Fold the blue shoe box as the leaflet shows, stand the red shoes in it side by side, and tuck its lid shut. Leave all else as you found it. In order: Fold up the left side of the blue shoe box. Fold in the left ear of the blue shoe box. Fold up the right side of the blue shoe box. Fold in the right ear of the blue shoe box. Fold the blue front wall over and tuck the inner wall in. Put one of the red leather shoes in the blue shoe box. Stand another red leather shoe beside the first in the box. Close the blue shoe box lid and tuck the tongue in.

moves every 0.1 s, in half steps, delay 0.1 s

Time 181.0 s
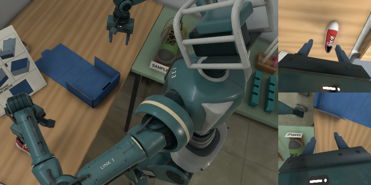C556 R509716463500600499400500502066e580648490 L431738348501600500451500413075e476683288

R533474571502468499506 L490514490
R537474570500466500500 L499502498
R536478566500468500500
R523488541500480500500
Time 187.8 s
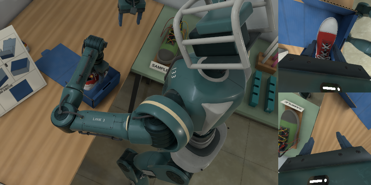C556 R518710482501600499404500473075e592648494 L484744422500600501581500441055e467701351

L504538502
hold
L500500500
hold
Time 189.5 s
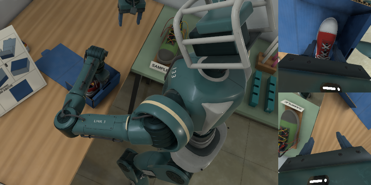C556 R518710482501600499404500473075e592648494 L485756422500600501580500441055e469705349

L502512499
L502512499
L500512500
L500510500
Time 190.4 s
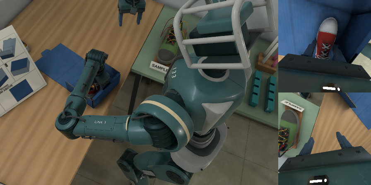C556 R518709482501600499404500473075e592648494 L485760422500600501580500441055e470706349

hold
hold
hold
hold
L500500500500500500515
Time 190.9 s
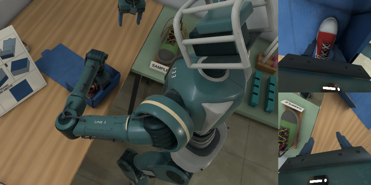C556 R518710482501600499404500473075e592648494 L485760422500600501580500441055e470706349

L500500500500500500506
hold
hold
L500488500
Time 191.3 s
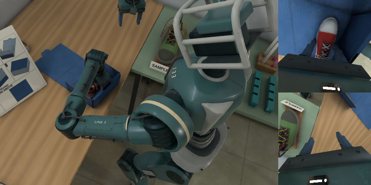C556 R518710482501600499404500473075e592648494 L485760422500600501580500441061e470706349

L500456500
L500428500500502500500
L500416497
L501422494500500500503
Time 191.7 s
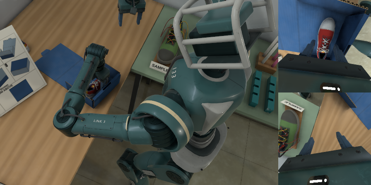C556 R518710482501600499404500473075e592648494 L485747422500600501580501440061e468702350

L497436490505500496500
L492448481511500491494
L485460463519500485500
L481470446523500481500
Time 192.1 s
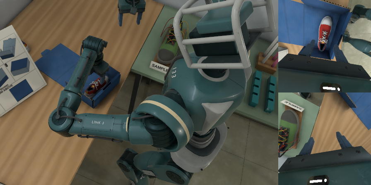C556 R518710482501600499404500473075e592648494 L484735417506599509580501440057e465698342

L480480431526500478494
L479484427528500480500
L479486427526500481494
L480488428525500480500
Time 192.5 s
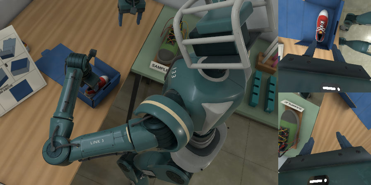C556 R518710482501600499404500473075e592648494 L479731402520594528580501440045e467698315

L482492434526500478493
L483494439526500478500
L483494439526500478495
L483492439526500478500
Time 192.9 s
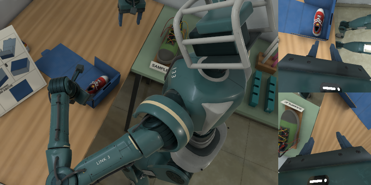C556 R518710482501600499404500473075e592648494 L476730389533582546580501440033e475692292

L486492442526500481495
L488494451523500484500
L493498472
hold
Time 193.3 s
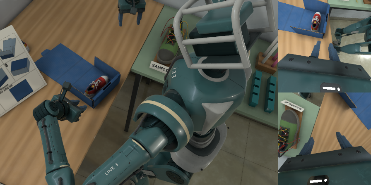C556 R518709482501600499404500473075e592648494 L474728379541571558581501441028e483682280

hold
hold
R472502497504488502504
R444506495505476503500
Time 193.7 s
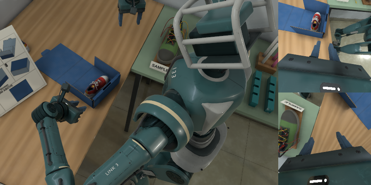C556 R516710482500600500405500470075e590648493 L474728379541571557580501441028e483682280

R430512493505470503500 L500500500
R432512496507470505500
R432510496507472505500
R432506496507472505500e443504475
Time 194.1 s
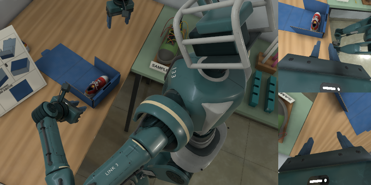C556 R502712480497600504413500450079e578650489 L474728379542571557580501441028e483682280

R429508496507470505500
R431510495507470505500
R432510493507472505500
R438506494507474505500
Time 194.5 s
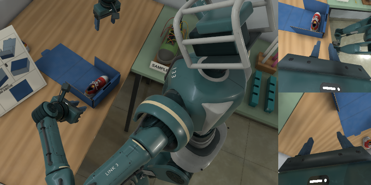C556 R487714479493599508426500433079e566653483 L474728379542571557580501441028e483682280

R462504495505484503500
hold
R500500503
hold
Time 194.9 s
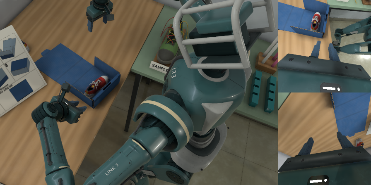C556 R482714478491599509431501427079e562654481 L474728379542571557580501441028e483682280

R500500500
hold
R501500502 L501500502
R505500503 L503500503500502500500 B500500502
R507500505 L501500504 B501500503
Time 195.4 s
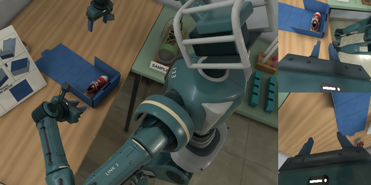C556 R482714478491599509431500427079e562654481 L474728379542571557580501440028e483683280

R509500505500502500500 L502500506 B501501504
R511500507 L504500507500502500500 B502501506
R513500507500502500500 L505500509500504500500 B502501507
R518500509500504500500 L504500512 B502500508
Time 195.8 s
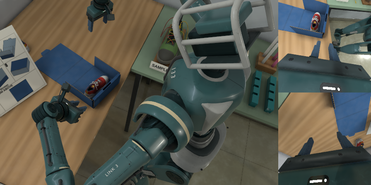C556 R482714478491599509432500427079e562654483 L474728379542571557580501440028e482685280

R520500512500504500500 L506500513500504500500 B502501509
R523500513500504500500e519490511 L508500514500504500500 B503501510
R524500514500506500500 L507500515500504500500 B503501512
R526500515500506500500 L508500517500506500500 B503501513
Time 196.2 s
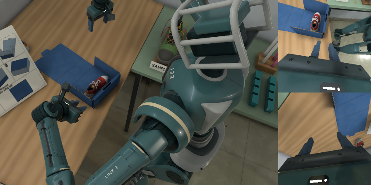C556 R482714479490599509431500428079e562652485 L474728379542571557580501440028e482688280

R530500517500506500500 L512500519500506500500 B504501514
R530500518500506500500 L510500520500506500500 B504501514
R531500520500506500500 L511500522500506500500e487512519 B504502516
R534500520500506500500 L512500524500506500500 B504502517
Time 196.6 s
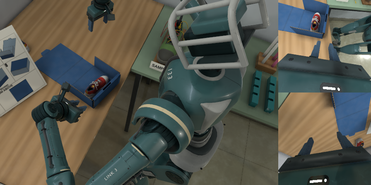C556 R482714479490599509431500428079e562652489 L474728380542571557580501440028e482691280

R538498520500506500500 L513500523500506500500 B505502518
R539500522499508498500 L514502524500508500500 B505502518
R541502523499508498500e537492517 L513500527500508500500 B505502520
R543500523502508499500 L512500528500508500500 B505502520
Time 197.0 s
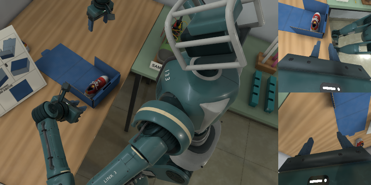C556 R482714479490599509431500428079e560651492 L474728379542571557580501440028e482695280

R545498524500508500500 L515500528500508500500 B506502521
R546500527500510500500 L517500529500510500500 B506502522
R545502527500510500500 L517500530500510500500 B506502523
R548500526499510498500 L516500530500508500500 B506502523
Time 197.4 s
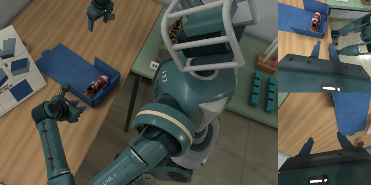C556 R482714479490599510431500428079e559651497 L474728380542571557580501440028e481699281

R550500528499508498500 L516500530500508500500 B506502523
R550500529500510500500 L516500532500510500500 B506502524
R549500530500510500500e550498516 L518500533500510500500 B506503524
R551500530500510500500 L517500534500510500500 B506503525
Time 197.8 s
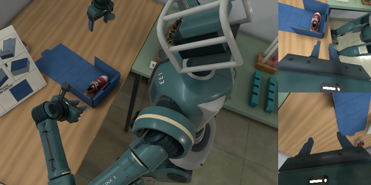C556 R483714479490599509431500428079e558652500 L474728380542571557580501440028e481702282

R551500528500510500500 L516500532502510499500 B507503525
R553500528501510497500 L518500534502510499500 B507502525
R553500531501510497500 L517500534500510500500 B507502525
R553500529500510500500 L517500534500510500500 B506502526
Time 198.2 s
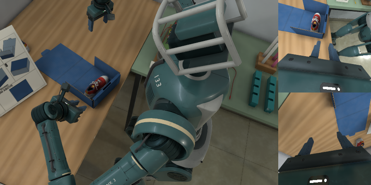C556 R482714479491599510431501428079e557654503 L474728380542570557580501440028e481705282

R555500530500510500500 L518500534500510500500 B506503526
R553500529500510500500 L519500534500510500500 B507503525
R553500530500510500500 L519498534500510500500 B507503525
R552502529499510498500 L518500534500510500500 B507502525
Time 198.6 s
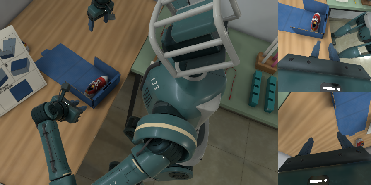C556 R483714479490599510431500428079e556658506 L474728380542570557580501440028e481707283

R553500529499510498500 L517500535500510500500e482500534 B506502526
R552500529500510500500 L516500533500510500500 B506502525
R552500530500510500500 L518500533500510500500 B506503525
R548500527500510500500 L518500531500510500500 B507503524
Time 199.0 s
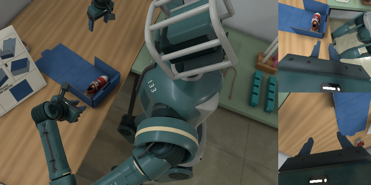C556 R483714479490599509431500428079e556664507 L474728380542570557580501440028e481708283

R550500527500510500500 L516500532500510500500 B507502524
R549500526500510498500 L515500532500510500500 B506502523
R546500528500510498500 L517500532500508502500 B505502522
R546500524502508500500 L516498528500508502500 B506502522
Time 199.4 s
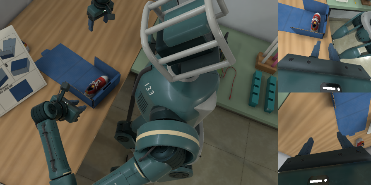C556 R483714479491599509431500428079e555671507 L474728380542571557580501440028e482709284

R543500523502508500500 L515500526500508500500 B506502521
R541500524500508500500 L513500527500508500500 B505502520
R542500523500508500500e542538495 L514500527500508500500 B505502520
R541500521500508500500 L514498525500508500500 B505502519
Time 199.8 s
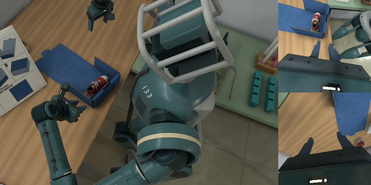C556 R483714479490599510431500428079e554678506 L474728380542571557580501440028e482710284

R537502522500508498500 L511500523500508500500 B505502518
R533500521500506498500 L511500522500506500500 B504502517
R532500519500506500500e530532491 L513500522500506500500 B504502516
R530500518500506500500 L510500520500506500500 B504501515
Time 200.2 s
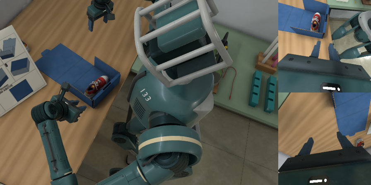C556 R483714479490599510431500428079e552685503 L474728380542571557580501440028e482710284

R528500516500506500500 L508500518500506500500 B504501514
R526502514500506500500 L510500518500504500500 B503501513
R526500513500506498500 L510500516500504500500 B503501511
R522500513 L508500514500504500500 B503501510
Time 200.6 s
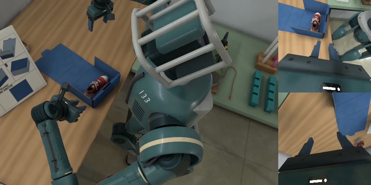C556 R483714479491599509431500428079e551690501 L474728380542571557580501440028e483710285

R518500513500502500500 L506500512500504500500 B503501509
R516500509500504500500 L506500510500504500500 B502501509
R516500507 L506500508 B502501507
R514500507500502500500 L504500508500502500500 B501501506
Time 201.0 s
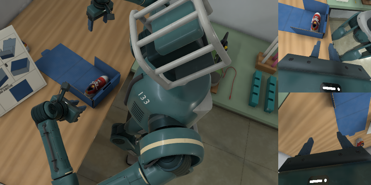C556 R482714479491599509431500428079e550692500 L474728380542571557580501440028e483710285

R510500507500502500500 L502500506 B501500504
R506500504 L502500504 B501500503
L502500502
R502500500 B500500501
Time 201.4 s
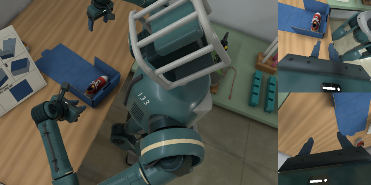C556 R482714479491599509431500428079e550693499 L473728380542571557580501440028e483710285

hold
hold
hold
R494500502
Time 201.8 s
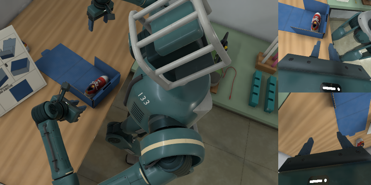C556 R483714479491599509431500428079e550693499 L474728380542571557580501440028e483710285

R463504507502498502500e483466511
R429506515502494502500e464438519
R408510517504492502500
R405510515504492504500
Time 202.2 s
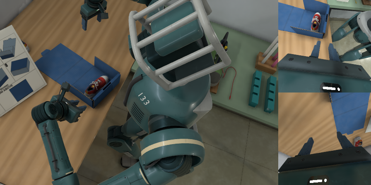C556 R470715481490599510434501425079e543684502 L474728380542571557580501440028e483710285

R407512511504492506500
R409514509504494506500
R409516505504494504500
R410518503504492504500
